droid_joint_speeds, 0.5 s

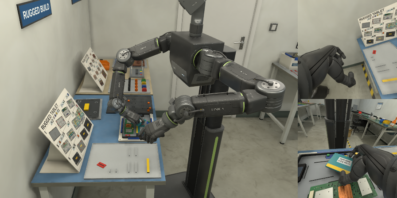R joints 72 20 -131 75 -47 65 90, 309 -134 54, -39 -35 -85, -67 74 1, 32, tips 14 10 93, 14 70 92, 6 38 52, -9 36 47, -18 35 43. L joints 97 104 -108 124 85 -41 25, 403 377 306, 0 -31 -95, -100 1 0, 30, tips 13 -10 91, 13 -69 91, 6 -36 62, -8 -34 56, -18 -32 50. Torso joints 872. Base. Camera 661 1101 875, -29 -84 -46, -95 31 3

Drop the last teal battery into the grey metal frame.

[0.07, -0.07, -0.23, 0.27, -0.40, 0.04, -0.21, 0.79, 0.000, 0.000, 0.000, 0.000, 0.000, 0.000, 0.000, 0.000, 0.000, 0.000, 0.000, 0.000, 0.000, 0.000, 0.000, 0.00, 0.00, 0.00, 0.00, 0.00, 0.00, 0.00, 0.62, 0.000, 0.000, 0.000, 0.000, 0.000, 0.000, 0.000, 0.000, 0.000, 0.000, 0.000, 0.000, 0.000, 0.000, 0.000, 0.000, 0.000, 0.000, 0.000]
